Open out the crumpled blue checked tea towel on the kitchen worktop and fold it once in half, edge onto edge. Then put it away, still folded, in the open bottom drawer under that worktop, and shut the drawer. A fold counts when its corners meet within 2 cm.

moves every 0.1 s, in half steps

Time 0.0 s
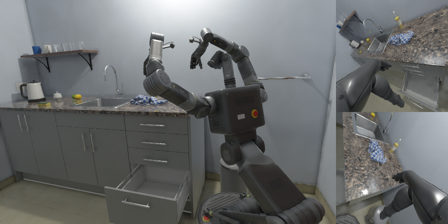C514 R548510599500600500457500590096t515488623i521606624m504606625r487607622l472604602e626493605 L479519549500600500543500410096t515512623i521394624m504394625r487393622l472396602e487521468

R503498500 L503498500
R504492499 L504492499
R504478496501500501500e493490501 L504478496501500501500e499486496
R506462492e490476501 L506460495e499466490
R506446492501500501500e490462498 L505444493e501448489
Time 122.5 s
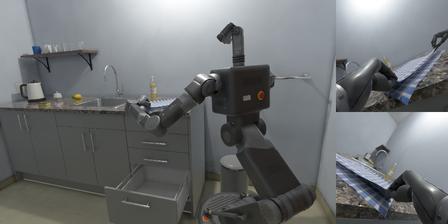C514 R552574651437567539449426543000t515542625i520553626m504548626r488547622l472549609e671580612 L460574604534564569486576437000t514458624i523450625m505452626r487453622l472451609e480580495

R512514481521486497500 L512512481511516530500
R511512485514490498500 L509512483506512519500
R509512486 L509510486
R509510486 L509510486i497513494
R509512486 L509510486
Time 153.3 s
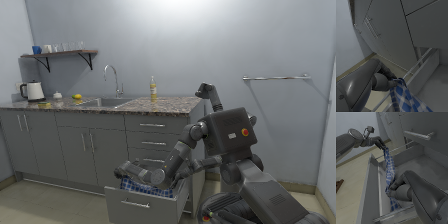C514 R493702543444558441436514575000t514541626i518553626m505550626r488547622l472550610e605680590 L405702581494593535569529434000t514463626i520449626m503449626r488453622l472451609e482660497

R509544560514516471500 L546556545490486531500
R506542557513514472500 L545556540490486531500
R505538555513512472500e478490512 L542556540490488531500
R505534550511512474500e471486521 L535556538492490524500
R502528547508510473500e469484520 L527552535494492517500
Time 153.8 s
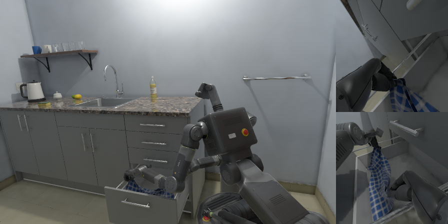C514 R495713558453576454449520584000t514541626i518553626m505550626r488547622l472550610e601679593 L414716592469591527568541439000t514463626i520449626m503449626r488453622l472451609e502677509

R504524543504508475500e473484512 L520552533495494513500
R502520541504508475500e474484505 L518552535495494513500
R504518537504508478500e476486503 L517548533497494511500
R503516530504506480500m500493496e477490502 L514540528497496508500
R502508517502504487500 L509522516
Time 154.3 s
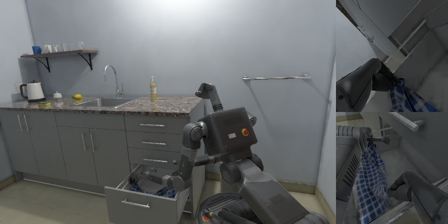C514 R496719567466585459459526588000t514541626i518553626m505549626r488547622l472550610e596675595 L418729599460589522567545441000t514463626i520449626m503449626r488453622l472451609e512683524

R501502507
hold
L501496499
hold
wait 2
L499498499
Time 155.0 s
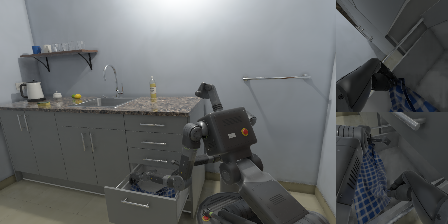C514 R496720568468586460461527588000t514541626i517553626m504549626r488547622l472550610e595675595 L419730600459589522567545441000t514463626i520449626m503449626r488453622l472451609e513684526

hold
hold
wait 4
Le490498492
Le480492481
Le469488469
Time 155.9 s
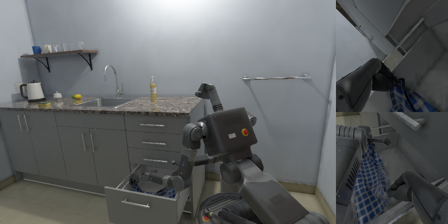C514 R496720568468586460461527588000t514541626i517553626m504549626r488547622l472550610e595675595 L418730600459589522567545441000t514463626i520449626m503449626r488453622l472451609e511683524

Le465486467
Le463484469
Le462482470
Le457478471
Le456476473
